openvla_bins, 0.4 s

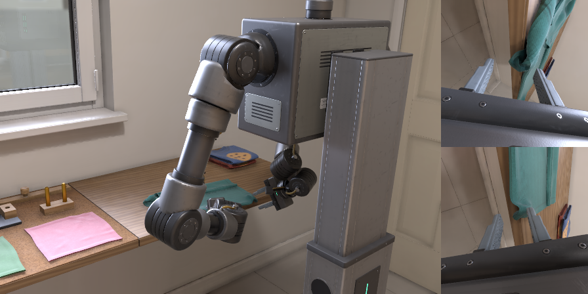R 138 187 1662, -62 36 70, -40 -91 11, 40. L -31 233 1518, -23 23 95, -11 -97 20, 66. Base. Camera 697, 3 -95 -31

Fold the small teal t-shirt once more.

125 127 133 129 129 129 93 126 126 135 128 125 127 166 128 128 128
